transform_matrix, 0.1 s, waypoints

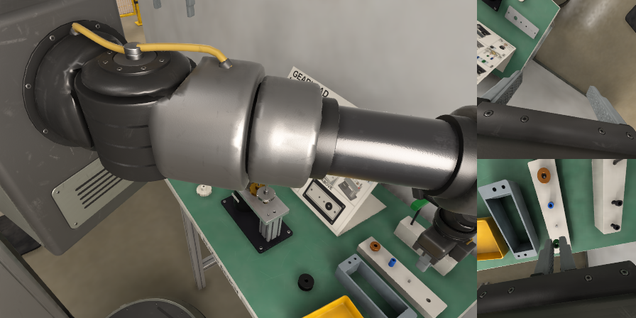R 415 -604 933, -1 0 -100, 91 -41 -1, 11. L 583 188 1256, 0 0 -100, 0 100 0, 110. Base. Camera -92 -473 1554, 61 41 -68, 55 -83 0
right matrix: 0.410 0.912 -0.009 0.415 0.912 -0.410 -0.001 -0.604 -0.005 -0.008 -1.000 0.933; gripper: 0.011
left matrix: -1.000 0.000 0.000 0.583 0.000 1.000 0.000 0.188 0.000 0.000 -1.000 1.256; gripper: 0.110
base: 0.000 0.000 0.000

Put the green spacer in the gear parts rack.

right matrix: 0.401 0.916 0.000 0.415 0.916 -0.401 0.007 -0.604 0.006 -0.003 -1.000 0.885; gripper: 0.008
left matrix: -1.000 0.000 0.000 0.582 0.000 1.000 0.000 0.189 0.000 0.000 -1.000 1.256
